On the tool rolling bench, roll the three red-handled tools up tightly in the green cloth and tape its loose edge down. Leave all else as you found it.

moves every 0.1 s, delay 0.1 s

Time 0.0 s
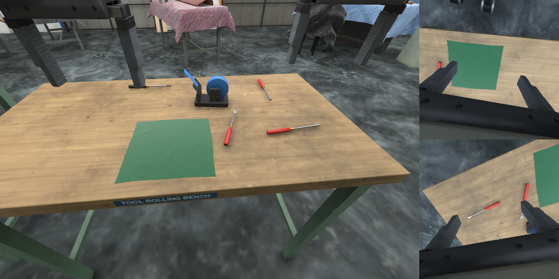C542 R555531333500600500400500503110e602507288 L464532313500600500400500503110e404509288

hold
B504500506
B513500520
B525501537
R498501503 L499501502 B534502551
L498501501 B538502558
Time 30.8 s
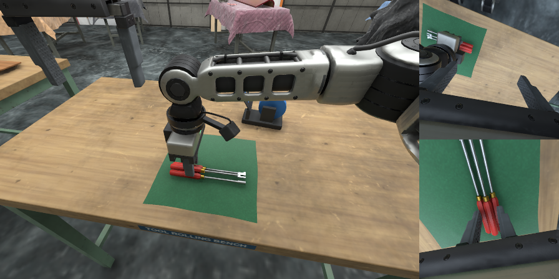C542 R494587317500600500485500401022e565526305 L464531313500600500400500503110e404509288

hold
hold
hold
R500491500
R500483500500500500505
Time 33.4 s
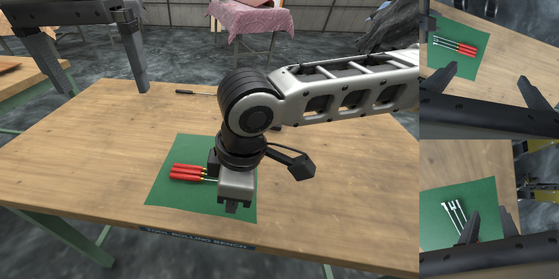C542 R515583295500600500485500401034e587522300 L467533310506600496400506506110e404510288

L518504483491503489500e496502497
L521504480490503487500e495503497
L523501477488503485500e494503496
L525498475486502484500e494503496
L527495473484500482500e493503495
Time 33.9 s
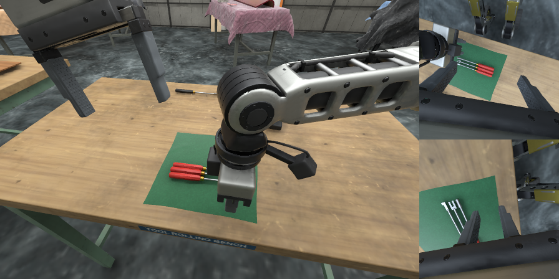C542 R515583295500600500485500401034e587522300 L479534299529593476405532507110e401511286

L528490472482498481500e492504494
L528484472481497480500e492505494
L528478474479494479500e491505494
L528473479476491478500e491505493
L528469487473487479500e492506494
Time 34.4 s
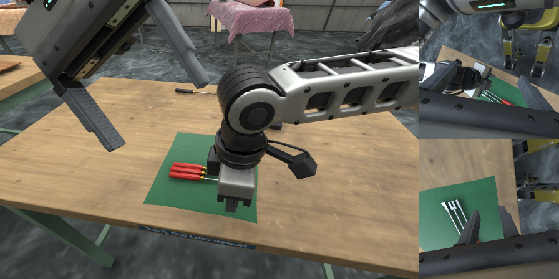C542 R515583295500600500485500401034e587523300 L495526284562561451425564484110e397513283

L529465498470483483500e495506496
L529463509467479487500e497504498
L528465520464476490500e498504499
L524468529461476492500e499504500
L519474538458476493500e499505501
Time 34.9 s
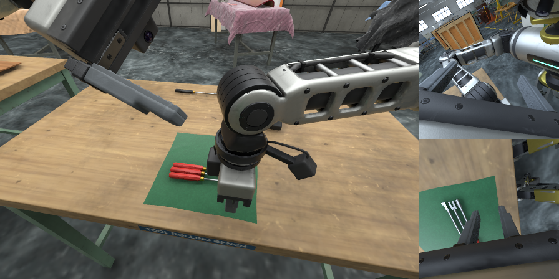C542 R515583295500600500485500401034e587522300 L510507288591511460461551424110e395515282

L515481545456475494500e499505501
L510491550454475496500e499505501
L505501553453476497500e499505501
L501509554453476497500e500505502
L498514551454476497500
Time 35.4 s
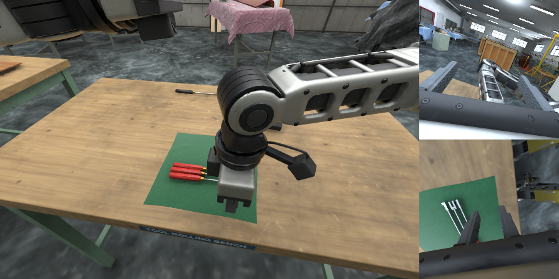C542 R515583295500600500485500401034e587522300 L516502315599487509505472404110e395518283

L495518547456477496500
L493525541457478497500e505506507
L491533534457478498500e506506508
L488540526458479500500e505505507
L485544517459479501500e505504506
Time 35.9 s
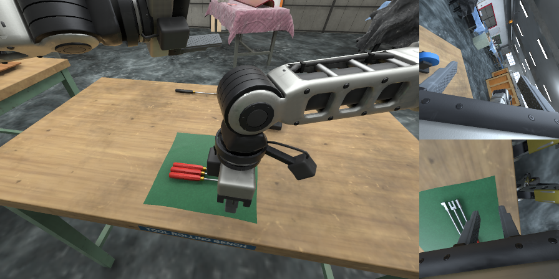C542 R515583295500600500485500401034e587522300 L512516337584510553532412466110e398520286

L484548508461480503500e505504506
L482548500463480505500e506504506
L480547493465481506500e506503506
L479545486467482507500e505503505
L479541480469483509500e505503505
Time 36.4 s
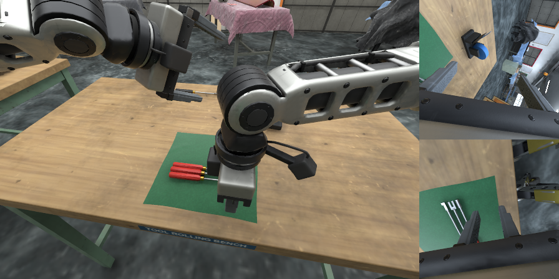C542 R515583295500600500485500401034e587523300 L502542338560556557535418545110e400522289

L478537475471484510500e505504505
L477530473474486511500e505503505
L477526472477488512500e505503505
L478522472479489512500e504503504
L478517472482490512500e504503504
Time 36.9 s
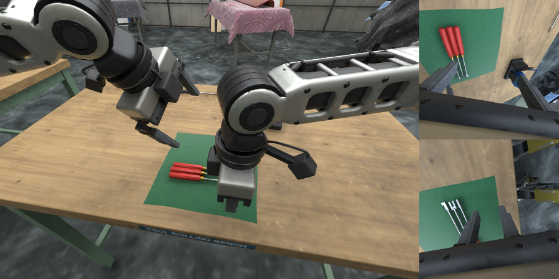C542 R515583295500600500485500401034e587522300 L490559323532589532528458587110e402524291

L479512474484491512500e504502504
L481509476486493511500e504502503
L483506479488494510500e503503503
L485503483491495509500e503502503
L487503485492497508500e503501502
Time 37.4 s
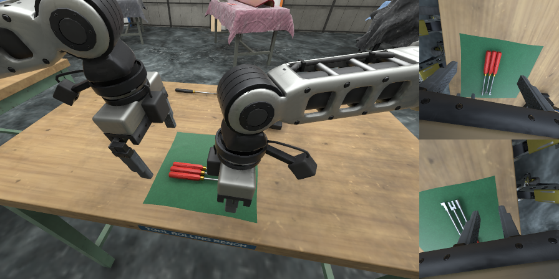C542 R515583295500600500485500401034e587522300 L479565310510599509519489598110e404526293

L489502488493498507500e503501502
L492500492496498505500e501501501
L495500494497499503500
L497500497498499502500
hold
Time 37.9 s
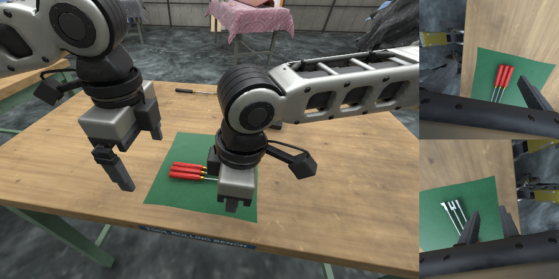C542 R515582295500600500485500401034e587522300 L474565304500600500516500599110e405525293

hold
L507511498500500500492
R500501501 L513522496
R501502501 L514524495500500500492
R501503501 L512522495
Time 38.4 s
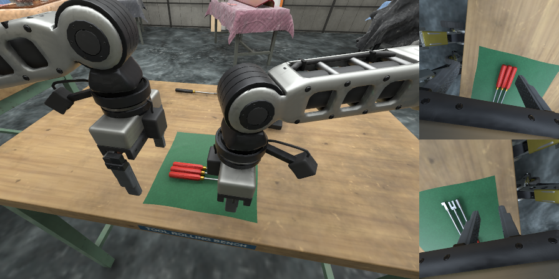C542 R515582296500600500485500401034e587522300 L478571303500600500516500599094e408528296

R501503500 L509521496500500499492
R500504500 L508520497
R500505500 L507518497500500500492
R500505500 L506517498
R500507500e500499500 L504517499501500500492
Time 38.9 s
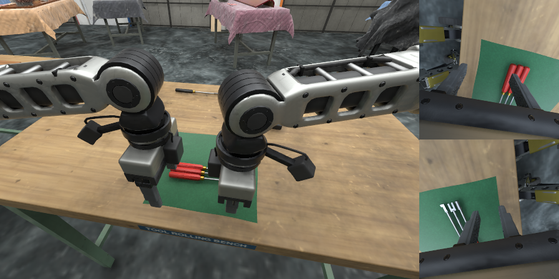C542 R516585296500600500485500401034e587524300 L483582301500600500516500599078e411534298

R500509500e500501501 L502515499
R500509500 L501513498500500500492
R500510499 L501511499
R500509500 L500510500500500500492
R500506501 L500506501
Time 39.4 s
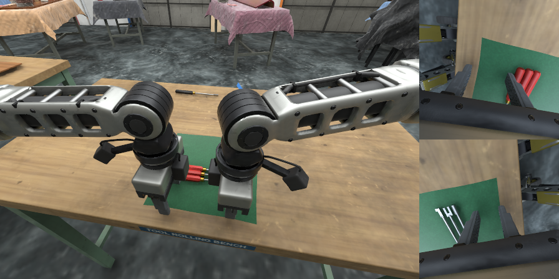C542 R516591296500600500485500401034e587527301 L484591301500600500516500599054e412538298

R500504500 L500504500500500500492
R501503500 L500503500
L500502500500500500492
hold
L500502499499500500496
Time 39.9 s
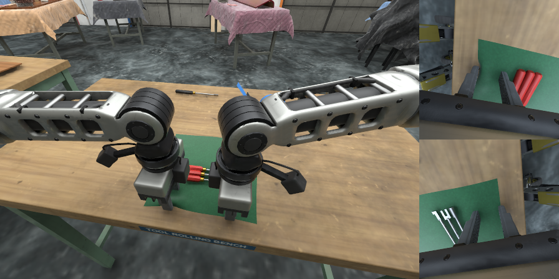C542 R516592296500600500485500401034e587527301 L484592301500600501515499599038e412539298

hold
hold
R500501501500500500495 L500502500499500500496
R501501502500500500492 L500501501499500500492
R501501503 L500501502
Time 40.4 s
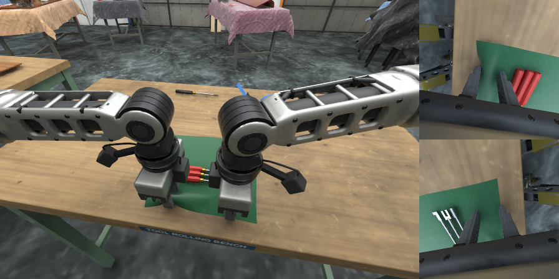C542 R516592296500600500485500401026e587527301 L484592301500600501515499599026e412539298

R501501503500500500495 L500502502500500500496
R500501503 L501502502
R500501503500500500496 L500502502499500500496
R501501503 L500502503
R501501503500501500496 L500502502500500501496
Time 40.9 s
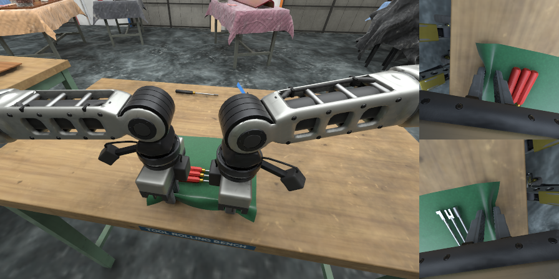C542 R516592297500600500485500401017e588528301 L484592303500600500515500599018e412539299

R501501503 L500502502
R501501503500500500497 L500502502500500500496
R501501503 L500502503
R500501503500500500497 L501502502499500500497
R500501503 L501502503
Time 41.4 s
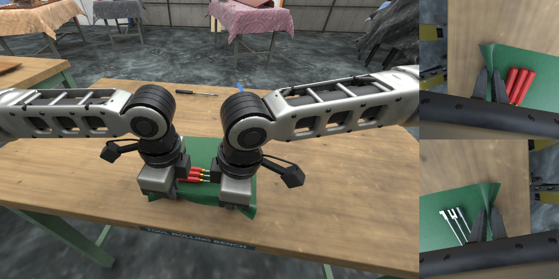C542 R516592299500600500484500401004e588528301 L484592304500600501515499599006e412539299

R500501503500500500497 L501502503500500500497
hold
R501501502 L500501501
hold
hold
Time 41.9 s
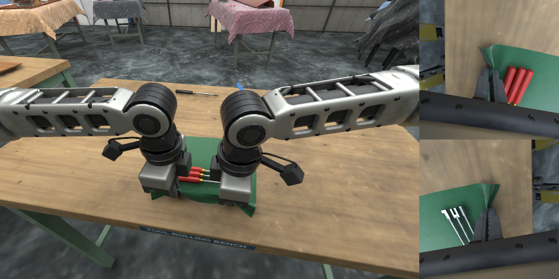C542 R516592300499600500484500401002e588528301 L485592304500600500515500599005e413539299

L500501501
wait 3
R500498501 L500499501
R500495502 L500496501
R501493502 L500493502
R501493502 L500492503
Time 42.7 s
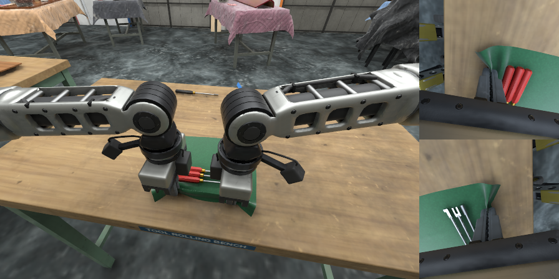C542 R516591300499600500484500401002e588527300 L485591305500600500515500599002e413538299

R501493503497500500500 L501492504497500501497
R501492505495500500500 L501492505495501501500
R501492506495500501500 L501492507495501501500
R501493507494500501500 L500493508494500501500
R501495508493500501500 L501495508493500501500
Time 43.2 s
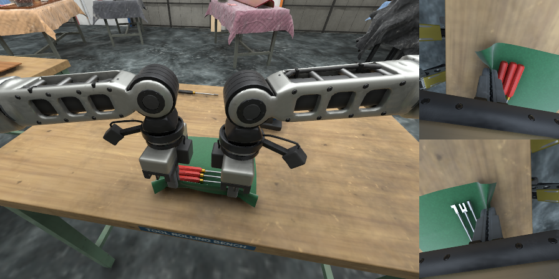C542 R517586302499600493484493401002e589526300 L485587308499600493516507598002e415536300

R502497509493500501500 L501496508493500501500
R502497509493500501500 L501497508493500502500
R502498509492500501500 L502498509492500502500
R502499509492500501500 L502499509492500501500
R501499509492500502500 L502500508492500501500
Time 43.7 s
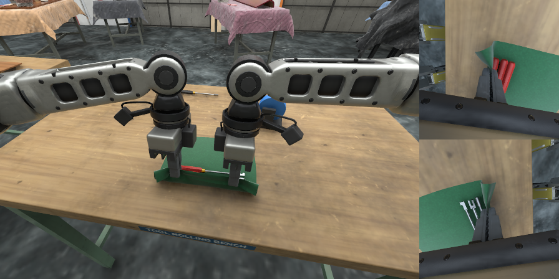C542 R518585307497598479485478404002e589529300 L486585313496598478516522596002e419537303

R501501509491500502500 L501502508491500502500
R502502509491500501500 L502502508492500502500
L501501505495500501500
R500501501499500500500
hold
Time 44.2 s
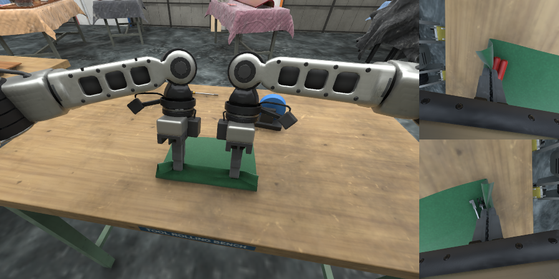C542 R518585311495594466485466407002e587532301 L486585316494594466515534593002e424538304

hold
hold
R500500501494500501500 L500501501494500501500e505495502
R501501502488500502500 L500501502488500502500e511492504
R501502502486500503500 L501501502486500502500e516492506
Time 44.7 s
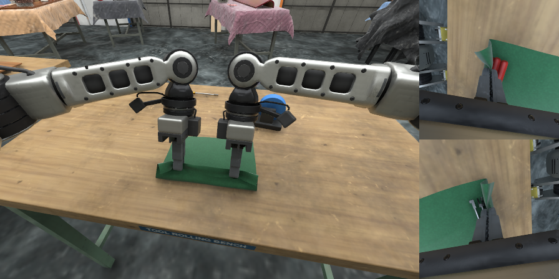C542 R518585312493590458486457411002e586533302 L486585316493590458515543589002e427536305

R500501501486500503500e492508503 L501501502486500503500e517494505
R500500501486500502500 L500501502486500503500e518496505
R500500502486500502500 L500501502487500502500e518497505
R500502502486500502500 L500502502487500502500e519499504
R500502502488500502500 L501501502487500502500e520500504
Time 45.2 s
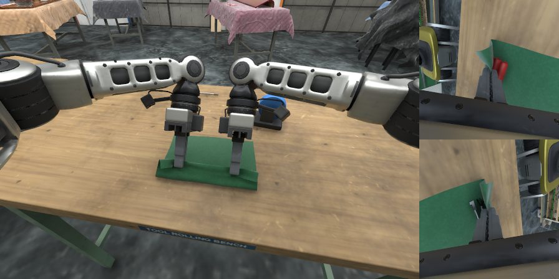C542 R518585313490575435488434426002e580538303 L487586317490576435512565575002e437534308

R501501501493500502500 L500500501492500502500
hold
R500499500 L500500500
hold
R500500500500500499514 L500500500500500500515
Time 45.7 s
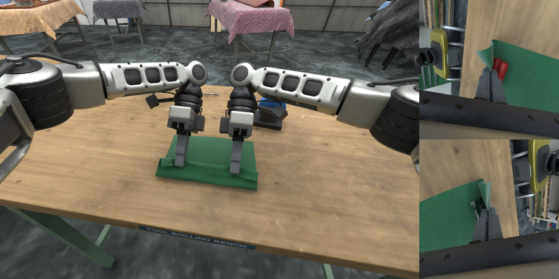C542 R518585313488571430489430430002e579540303 L487585318489571430511571570002e440534309

R500498498500500499510 L499498498500500500510
R499496496500500500510e502499500 L499496496500500500513e496493499
R499495495 L499495495e495492499
R500494494500500500529 L499494495500500500530e495495499
R499494494 L499494494e495495499
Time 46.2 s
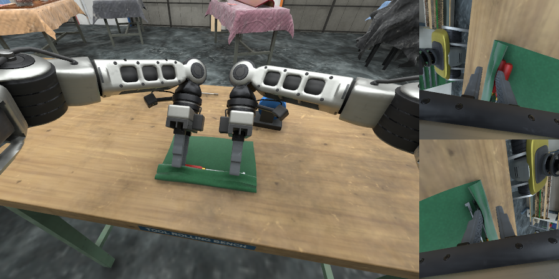C542 R518583311489571431489430430042e580539303 L486583316489571430511571570042e438531308

R499495495 L499496494
R499496497
R500499499 L500498500
R501499505501500500500 L501498505501500500500
R502497510502500500500 L501497509503500499500
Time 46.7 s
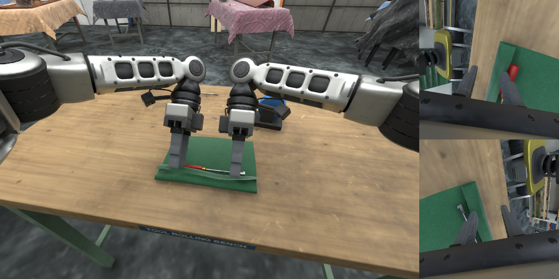C542 R518582310489571431489430429042e581538303 L486582315489571431511570570042e437530308

R503495513503500499500 L502496513503500499500
R503495515504500499504 L502496516504500499504
R502496515508500499500 L503497515508500499500
R502497514512500498504 L503497513512500498504
R502498512513500498500 L502497512513500498500
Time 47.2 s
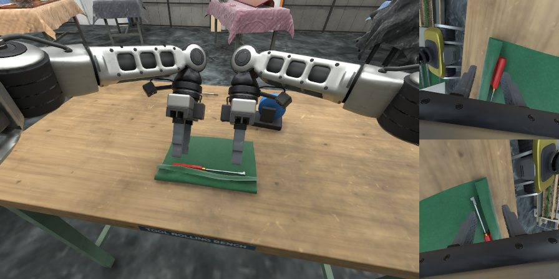C542 R519579318490580441487440421050e579534304 L487580323490580441513560579050e439527308

R502498511512500498500 L502498511512500498500
R501499507508500499500 L501499506508500498500
L500499502
hold
hold
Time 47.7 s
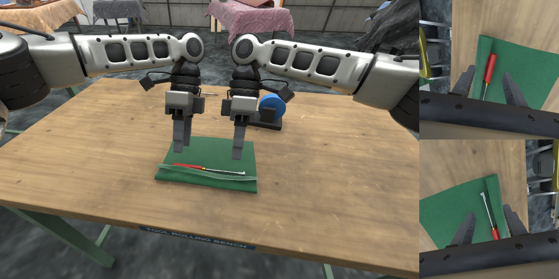C542 R520579321492587451487450414050e581531303 L488579326492587451514550586050e436525307

hold
hold
L500501499
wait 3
Le501496500
R500501500 L500501500
